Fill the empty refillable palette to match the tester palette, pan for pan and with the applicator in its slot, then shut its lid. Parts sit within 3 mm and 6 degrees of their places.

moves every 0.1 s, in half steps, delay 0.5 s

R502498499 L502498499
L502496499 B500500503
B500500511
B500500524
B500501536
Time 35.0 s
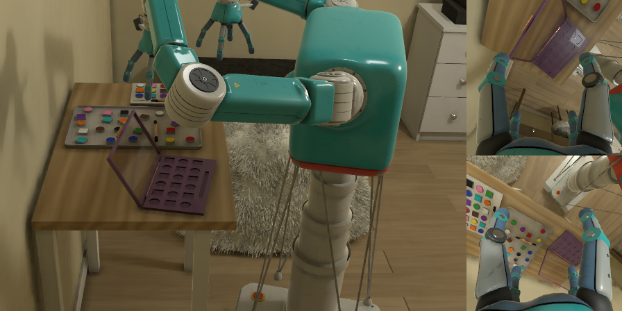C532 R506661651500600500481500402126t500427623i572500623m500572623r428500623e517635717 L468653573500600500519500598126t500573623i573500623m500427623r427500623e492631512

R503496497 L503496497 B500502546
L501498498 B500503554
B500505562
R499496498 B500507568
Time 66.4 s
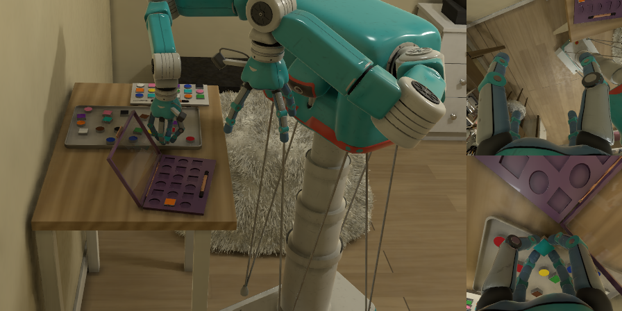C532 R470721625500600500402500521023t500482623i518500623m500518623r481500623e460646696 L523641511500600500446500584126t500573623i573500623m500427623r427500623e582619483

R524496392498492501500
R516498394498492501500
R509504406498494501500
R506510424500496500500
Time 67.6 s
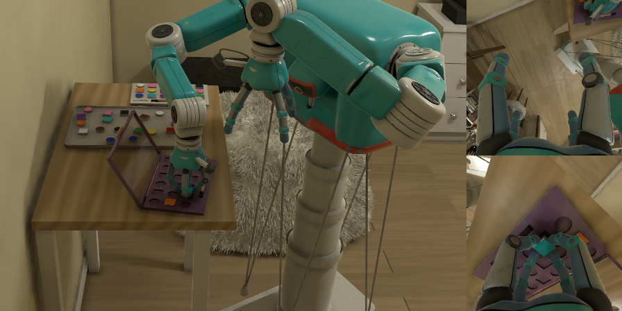C532 R486725571501600501400501509023t500482623i518500623m500518623r481500623e467658639 L523641511500600500446500584126t500573623i573500623m500427623r427500623e582619483

Rt500501499i498500499m500499499r501500499
R502498499t500501500i499500500m500499500r501500500
R502496499t500498500i502500500m500501500r499500500
R504492499t500497500i503500500m500503500r497500500
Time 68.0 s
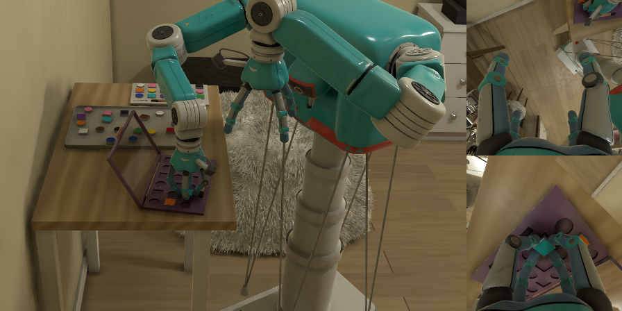C532 R486725571501600500400501509023t500482623i518500623m500518623r481500623e467658640 L523641511500600500446500584126t500573623i573500623m500427623r427500623e581619483

R508492492t500496500i504500500m500504500r496500500
R510492485t500497500m500503500
R511492487t500498500r498500500
R508492492t500498500
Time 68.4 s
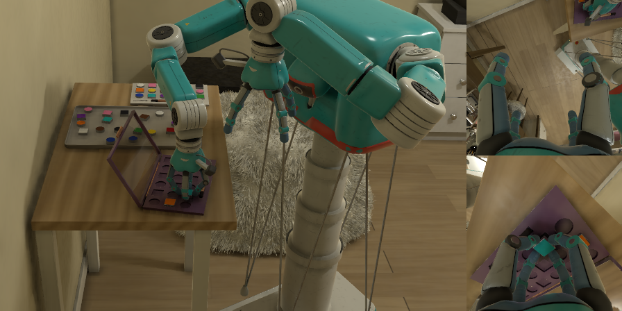C532 R487725571501600500400501509024t500482623i518500623m500519623r481500623e468658640 L523641511500600500446500584126t500573623i573500623m500427623r427500623e581619483

R505490496i501500500
R501484502
R499474511
R496468524500502500500
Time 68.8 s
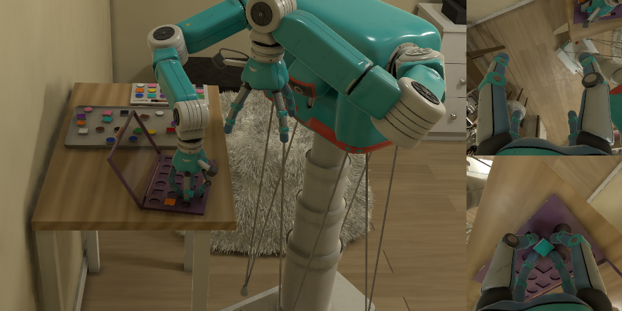C532 R488724568500600500400500509030t500479623i522500623m500522623r477500623e469658637 L523641511500600500446500584126t500573623i573500623m500427623r427500623e582619483

R490468546500504500500e476478540
R481472567500506500500
R477482589500506500500
R477492604500506500500
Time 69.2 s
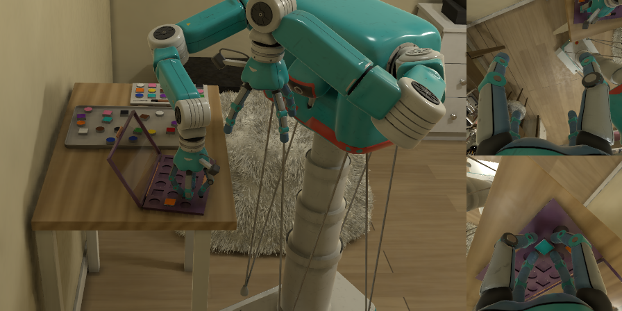C532 R488722568500600500400500509032t500477623i523500623m500523623r477500623e469658637 L523641511500600500446500584126t500573623i573500623m500427623r427500623e582619483

R473496607500506500500
R472496603502508499500
R469496600502508499500e491480602
R467498600500506500500e499476600
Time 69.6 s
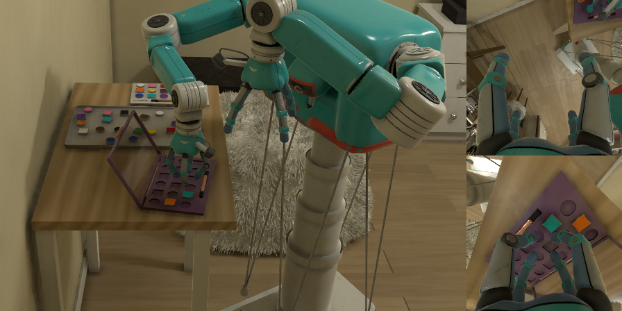C532 R485717579500600500401500512033t500477623i523500623m500523623r477500623e464654645 L523641511500600500446500584126t500573623i573500623m500427623r427500623e582619483

R469498600500506500500e505476602
R469498600502506499500e513474598
R464498597502506499500
R458498597500506500500
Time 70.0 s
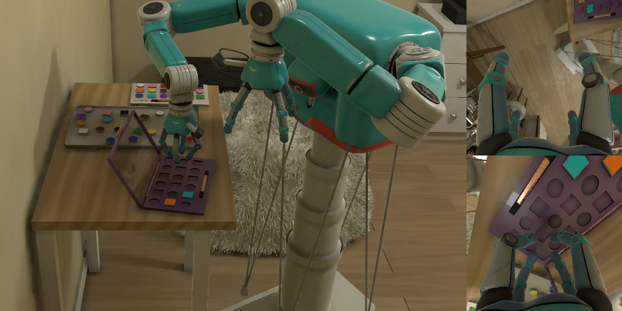C532 R478716604500600500402500518033t500477623i523500623m500523623r477500623e458651673 L523641511500600500446500584126t500573623i573500623m500427623r427500623e582619483

R456498595500508500500
R456500597500508500500
R458500595500506500500
R456496597500506500500
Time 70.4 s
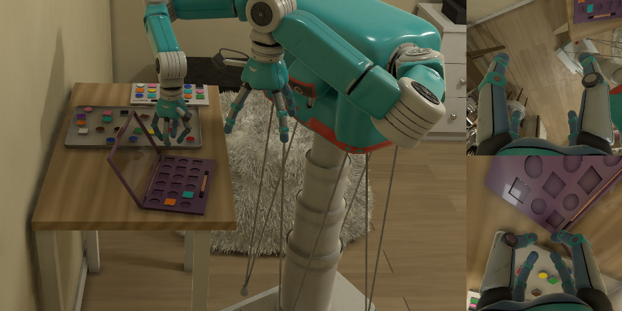C532 R470717625500600500403500522033t500477623i523500623m500523623r477500623e460645695 L523641511500600500446500584126t500573623i573500623m500427623r427500623e581619483

R456496595500506500500
R458500588501506502500
R464506574501506502500
R476508554500504500500
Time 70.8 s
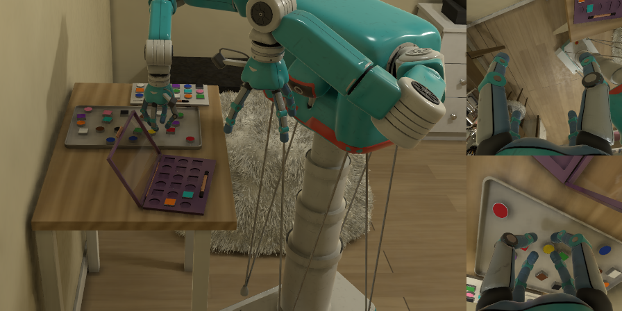C532 R460717646501600500404501527033t500477623i523500623m500523623r477500623e467638713 L523641511500600500446500584126t500573623i573500623m500427623r427500623e581619483

R486510533
R493508519500502500500
R496504507
R499500502
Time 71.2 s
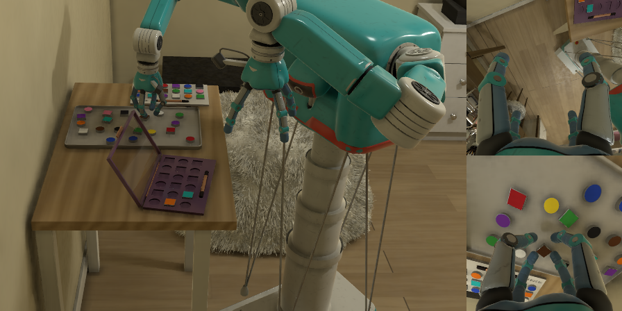C532 R450718664500600500405500532033t500477623i523500623m500523623r477500623e475631724 L523641511500600500446500584126t500573623i573500623m500427623r427500623e581619483

hold
R502498501
hold
hold
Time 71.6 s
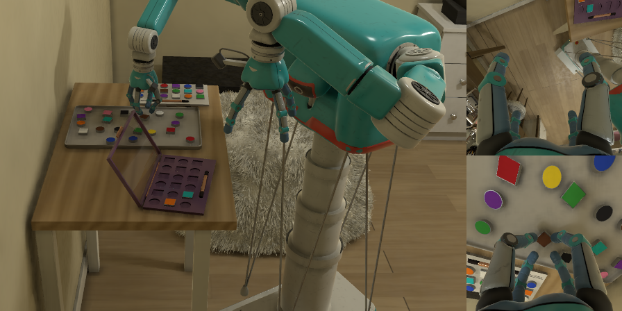C532 R448720669500600500406500533033t500477623i523500623m500523623r477500623e476631725 L523641511500600500446500584126t500573623i573500623m500427623r427500623e581619483

R502506499
R502516499500498500500e494506493
R502522501e491510490
R502520499
R502514501
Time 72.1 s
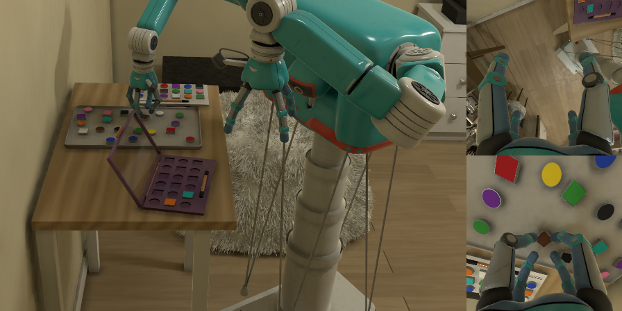C532 R448721669500600500406500533033t500477623i523500623m500523623r477500623e476631725 L523641511500600500446500584126t500573623i573500623m500427623r427500623e582619483

R502508501
hold
Rm500501500
Ri501500500
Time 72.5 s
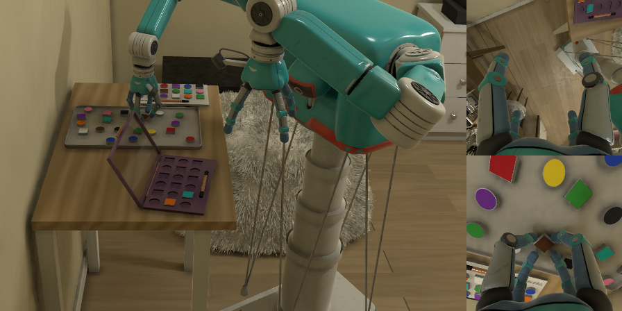C532 R448725669500600500405500532033t500477623i523500623m500523623r477500623e475633724 L523641511500600500446500584126t500573623i573500623m500427623r427500623e582619483

hold
Rt500504500i497500500m500497500r503500500
Ri496500500r504500500
Rt500505500m500496500
Rt500504500i496500500m500496500r504500500
Rt500504500i496500500m500496500r504500500
R501492502t500501500i496500500m500501500r504500500
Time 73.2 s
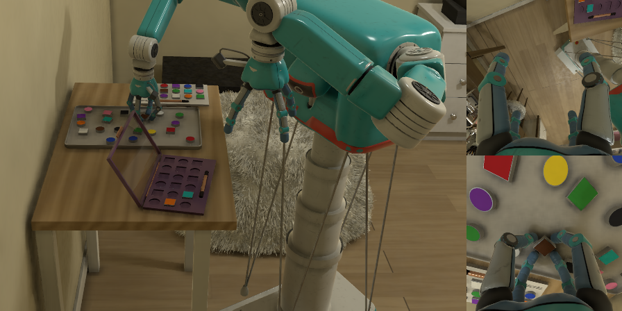C532 R448726669500600500405500532032t500477623i523500623m500523623r477500623e475633724 L523641511500600500446500584126t500573623i573500623m500427623r427500623e582619483

R502484499t500502499i497500499m500497499r502500499
R509472487500498500500t500503498i496500498m500496498r503500498
R517466470500496500500m500495498
R533472445502496499500t500502499
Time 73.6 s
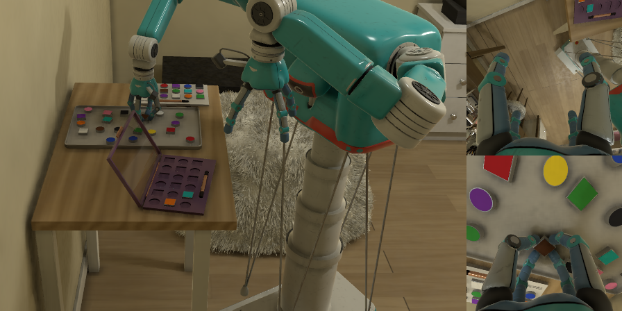C532 R448726669500600500405500532024t500482623i519500623m500519623r481500623e475633724 L523641511500600500446500584126t500573623i573500623m500427623r427500623e582619483

R547482423502494499500m500496499
R554490408500492500500
R554496404500492500500
R554498402500494500500e458540429
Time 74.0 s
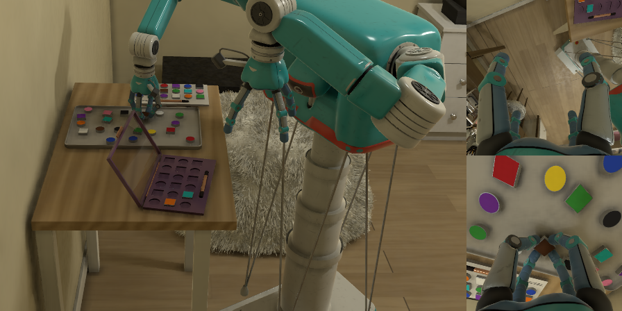C532 R450722666500600500405500531023t500482623i518500623m500519623r481500623e475632724 L523641511500600500446500584126t500573623i573500623m500427623r427500623e582619483

R553498400498494501500
R549498399498492501500
R547496398500492500500
R537496394500492500500
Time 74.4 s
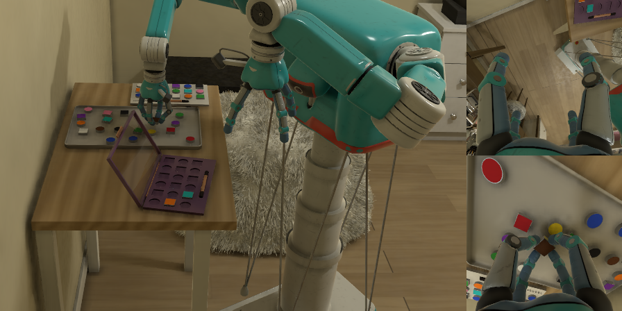C532 R461720648501600501403500526023t500482623i518500623m500519623r481500623e468639714 L523641511500600500446500584126t500573623i573500623m500427623r427500623e582619483

R528498393500492500500
R522498390500492500500e488522389
R517498389498494501500e496514389
R511498391498494501500
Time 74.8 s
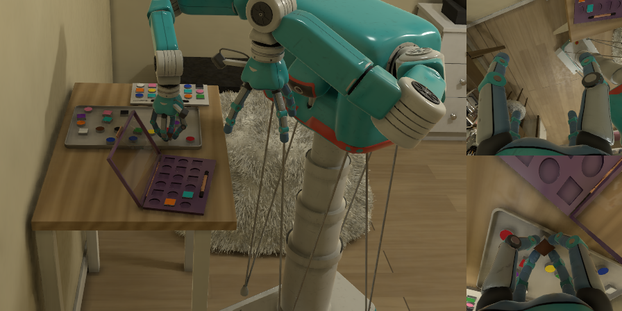C532 R472720626500600500402500521023t500482623i518500623m500519623r481500623e460648695 L523641511500600500446500584126t500573623i573500623m500427623r427500623e582619483

R504500395500492500500
R500506411
R500512432498496501500
R500514463498496501500
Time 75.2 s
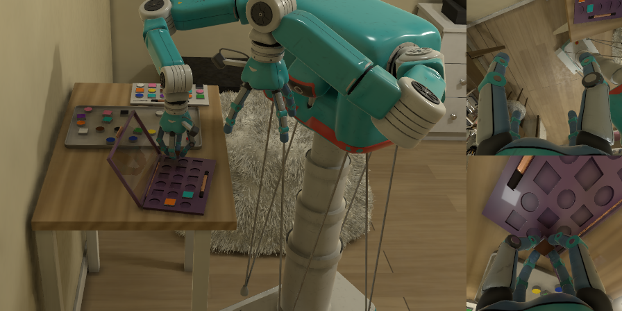C532 R477721603500600500401500516023t500482623i518500623m500519623r481500623e458653671 L523641511500600500446500584126t500573623i573500623m500427623r427500623e582619483

R501512487
R501508498
R502504499
hold
